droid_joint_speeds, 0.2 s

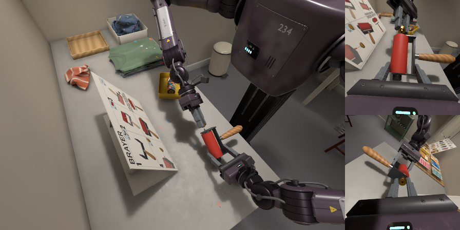R joints 85 56 -122 128 -8 7 -163, 332 23 143, 1 87 -50, 75 32 58, 20. L joints 35 79 -77 116 -25 33 -150, 321 132 81, 0 -91 -42, -100 0 0, 65. Torso joints 724. Camera 604 258 669, -30 -50 -81, -87 49 1

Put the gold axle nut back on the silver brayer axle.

[0.03, -0.08, -0.04, -0.03, 0.03, -0.02, -0.56, 1.00, 0.00, 0.00, 0.00, 0.00, 0.00, 0.00, 0.00, 0.77, -0.001]
